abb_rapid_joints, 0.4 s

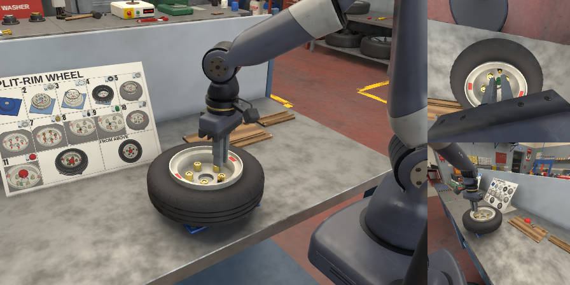R joints -40 25 96 0 60 -166, 368 256 149, 0 0 -100, -43 90 0, 12. Torso joints 530. Base. Camera -202 661 573, 73 -49 -48, -55 -83 2
MoveAbsJ [-39.7,24.7,95.7,-0.1,59.7,-165.5], vmax, fine, tool0;
g_MoveTo 11.6;
Set_torso [530.0];
Set_base [0.0,0.0,0.0];

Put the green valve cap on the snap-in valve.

MoveAbsJ [-40.0,24.8,96.0,0.3,59.2,-166.3], vmax, fine, tool0;
g_MoveTo 0.0;
